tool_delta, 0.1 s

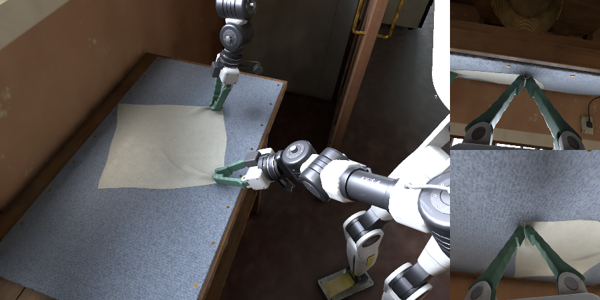R -31 765 895, -25 97 -6, 24 0 -97, 2. L -16 761 607, -75 58 31, -38 0 -93, 2. Camera 780, 0 74 68, 100 0 0

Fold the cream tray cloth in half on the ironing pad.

R499501503500501500503 L503498503500501501498
